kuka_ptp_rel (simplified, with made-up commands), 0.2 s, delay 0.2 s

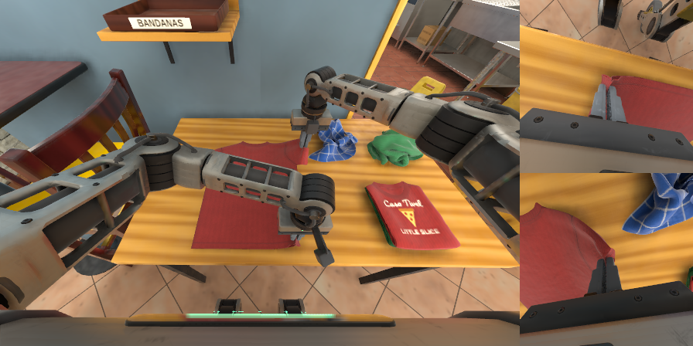R joints 77 21 -84 59 -101 85 -143, 568 -152 104, 0 0 -100, 0 -100 0, 3. L joints 67 -3 -99 98 -114 86 -76, 270 -96 48, 0 0 -100, 0 100 0, 5. Torso joints 450. Base. Head 0 52. Camera 115 0 516, 62 0 -79, 0 -100 0

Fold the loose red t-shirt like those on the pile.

R: PTP_REL {A1 0.38, A2 -0.27, A3 -0.17, A4 1.27, A5 -0.56, A6 -0.10, A7 1.62}
R: GRIP(5.4)
L: PTP_REL {A1 0.06, A2 0.90, A3 0.02, A4 1.05, A5 -0.18, A6 -0.27, A7 0.11}
L: GRIP(6.1)
